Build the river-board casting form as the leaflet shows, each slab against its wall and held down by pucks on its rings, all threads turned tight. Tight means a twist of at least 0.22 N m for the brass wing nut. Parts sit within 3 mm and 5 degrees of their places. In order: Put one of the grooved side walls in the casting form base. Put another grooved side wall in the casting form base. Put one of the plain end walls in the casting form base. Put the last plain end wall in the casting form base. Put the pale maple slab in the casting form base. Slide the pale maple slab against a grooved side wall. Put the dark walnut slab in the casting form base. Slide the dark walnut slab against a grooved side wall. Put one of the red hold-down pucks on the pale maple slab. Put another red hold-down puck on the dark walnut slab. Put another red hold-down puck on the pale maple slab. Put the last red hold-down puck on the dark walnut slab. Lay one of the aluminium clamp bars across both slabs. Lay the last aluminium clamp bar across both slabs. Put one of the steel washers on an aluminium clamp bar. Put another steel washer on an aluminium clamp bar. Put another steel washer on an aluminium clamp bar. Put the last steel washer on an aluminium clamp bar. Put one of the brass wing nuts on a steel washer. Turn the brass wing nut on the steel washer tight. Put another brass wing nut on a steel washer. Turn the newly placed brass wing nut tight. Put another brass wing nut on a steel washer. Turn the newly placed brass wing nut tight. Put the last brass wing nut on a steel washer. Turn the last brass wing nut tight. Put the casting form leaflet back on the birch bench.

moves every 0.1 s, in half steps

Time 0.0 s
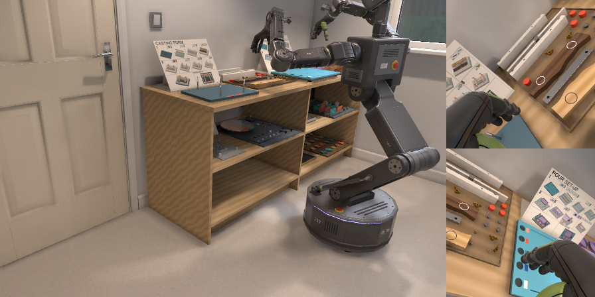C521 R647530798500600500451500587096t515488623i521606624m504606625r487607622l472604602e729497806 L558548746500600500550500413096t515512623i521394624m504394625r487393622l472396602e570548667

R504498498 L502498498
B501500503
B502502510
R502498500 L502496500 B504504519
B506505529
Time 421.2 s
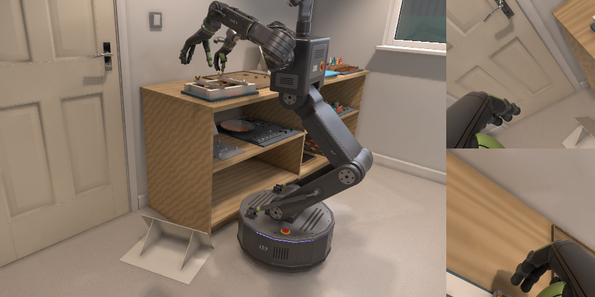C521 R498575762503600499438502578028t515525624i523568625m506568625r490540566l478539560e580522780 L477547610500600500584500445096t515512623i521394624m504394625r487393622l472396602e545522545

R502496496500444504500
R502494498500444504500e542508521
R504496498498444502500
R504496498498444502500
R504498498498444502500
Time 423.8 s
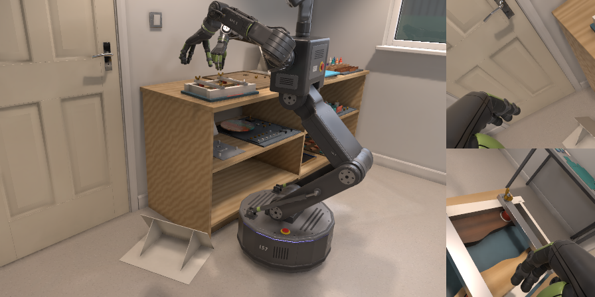C521 R498573760500600500463500407028t515525624i523568625m506568625r490540566l478539560e577537781 L477547610500600500583500445096t515512623i521394624m504394625r487393622l472396602e545522545

Rt529515497i502523500m501514504r500499505l501500501
Rt547534485i503549492m500540503r498509535l500500514
Rt547552468i502559480m499569487r494552554l492523540
Rt521560457i501548477m498566476r492596531l481564537
Rt497549461i500527480m498541478r493596497l480581510
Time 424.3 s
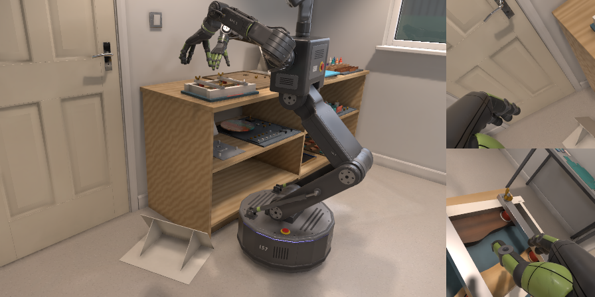C521 R498573760500600500463500407039t571584588i526635606m505641613r483608620l467577605e577537781 L477547610500600500584500445096t515512623i521394624m504394625r487393622l472396602e545522545

Rt487529478i500513488r498559477l487562487
Rt491509495i499502498m499501499r500518486l496526485
Rt497494506i494479517m499481512r501496503l501505496
Rt494479513i490445529m499429515r502456521l502484511
Rt483466512i492419523m501402482r506412504l511441512
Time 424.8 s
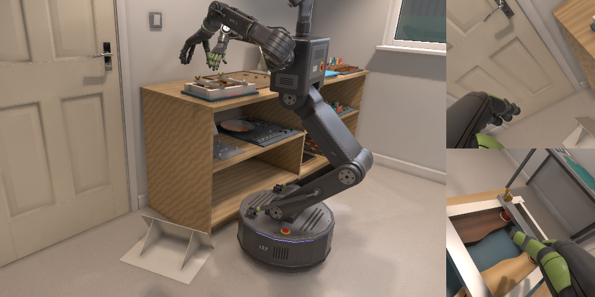C521 R498573760500600500463500407002t559588586i518607623m503603625r483618616l461611595e577537781 L477547610500600500584500445096t515512623i521394624m504394625r487393622l472396602e545522545

Rt468458502i497430508m503420454r507409466l516422483
Rt466460495i501455497r506441450l515439460
Rt469458495i501482497l510475461
Rt471459492i500493498m500499494
Rt473460491i499493498r500500494l501500495
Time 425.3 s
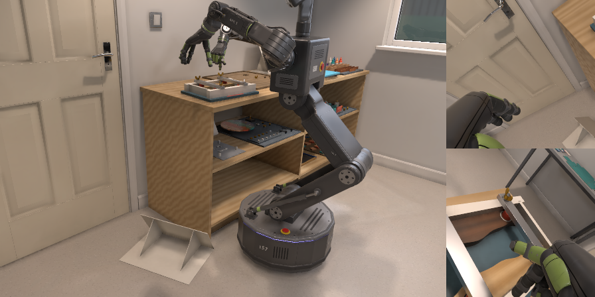C521 R498573760500600500463500407000t552587590i516557627m506544576r490539570l478539562e577537781 L477547610500600500584500445096t515512623i521394624m504394625r487393622l472396602e545522545

R504506502t474460491
R504520502t474458490i499491497
R504528502t485458485i498494498
R502530502t490465494i498498499
R502526502t496490499i497502501
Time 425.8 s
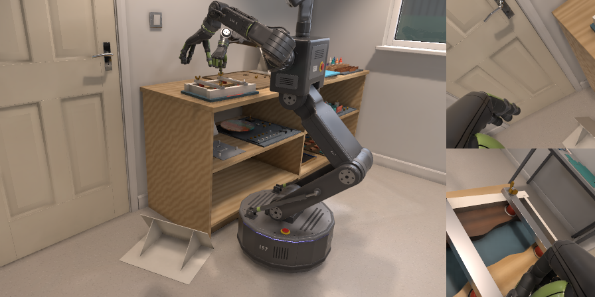C521 R499579760500600500463500407000t528548581i517549625m506543575r490540567l478539560e578540782 L477547610500600500583500445096t515512623i521394624m504394625r487393622l472396602e545522545

R502520500t498496499i497502500
R494510503t499498498i498500500
R481504508t499498498i498498499e477492489
R476500516t499498499
R481498528t498499500i499499499
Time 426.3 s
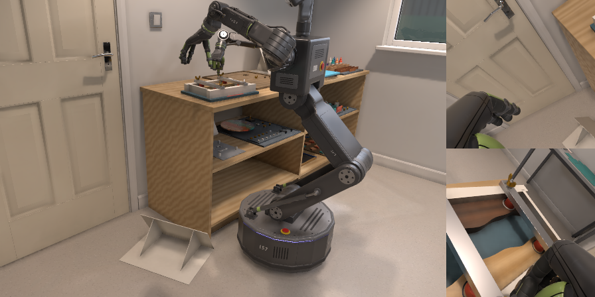C521 R495582761500600500463500407000t526545580i517550625m506543575r490540567l478539560e574540780 L477547610500600500584500445096t515512623i521394624m504394625r487393622l472396602e545522545

R492498535t498499500
R508498537t497500500i500494498
R523498531t497500500
R534500522i500495499
R538498504i500495499
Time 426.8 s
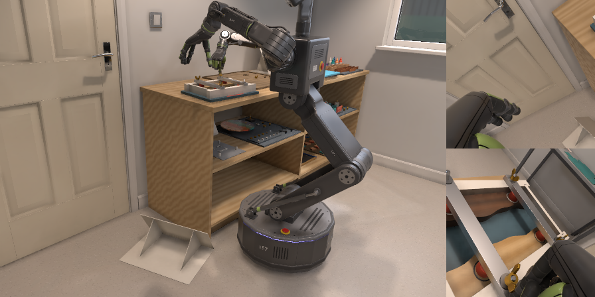C521 R499582770499600500463500407000t522544580i517549625m506543575r490540567l478539560e576541781 L476547611500600500584500445096t515512623i521394624m504394625r487393622l472396602e545522545

R535498490
R529500477t499500500i501496499
R518500468
R502500464
R488500466i500503501
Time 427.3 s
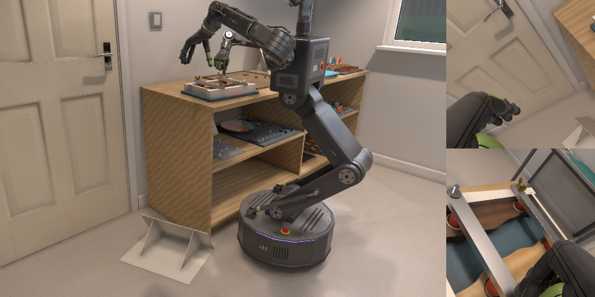C521 R502582763500600500463500407000t521544580i518542623m506543575r490540567l478539560e582542784 L477547611500600500583500445096t515512623i521394624m504394625r487393622l472396602e545522545

R475500475i499503501e473490489
R467500488e466490482
R465498504i499505502
R467500523i499506502
R476502536i499504502
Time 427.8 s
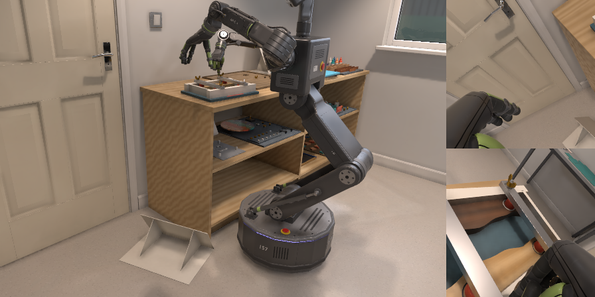C521 R495582762500600500463500407000t521544580i517548624m506543575r490540567l478539560e574541779 L477547610500600500584500445096t515512623i521394624m504394625r487393622l472396602e545522545

R491502543i499502501
R510498539
R527498531i500501500
R534498518i500498499
R538498502i500497499
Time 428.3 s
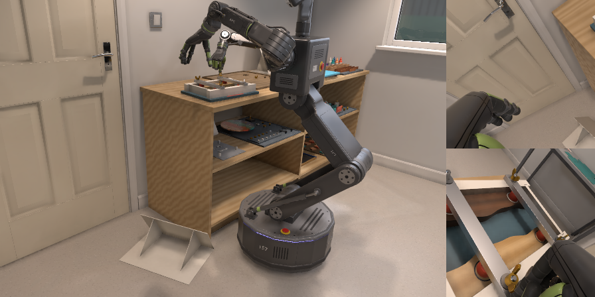C521 R499582769499600500463500407000t521544580i517550625m506543575r490540567l478539560e576541781 L476547610500600500584500445096t515512623i521394624m504394625r487393622l472396602e545522545

R536498488
R529500475
R514500467
R498498464e498494500
R485498468i499503501
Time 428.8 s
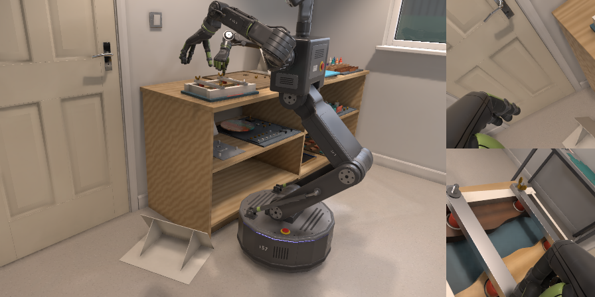C521 R503582763500600500463500407000t521544580i518546624m506543575r490540567l478539560e582541784 L477547611500600500583500445096t515512623i521394624m504394625r487393622l472396602e545522545

R474498477
R467500490
R465500506i499505501
R471498523i499505501
R480498534
